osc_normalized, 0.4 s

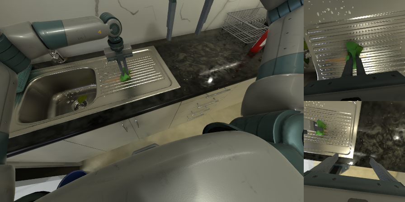R 515 -313 246, 0 0 -100, 0 -100 0, 128. L 623 -31 15, 0 0 -100, 1 -100 0, 12. Camera 120 -26 461, 49 -18 -85, -34 -94 0

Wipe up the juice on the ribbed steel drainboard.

[-0.001, -0.001, 0.000, 0.000, 0.000, 0.000, -1.00, -0.004, 0.198, 0.000, 0.000, 0.000, 0.000, 0.91]
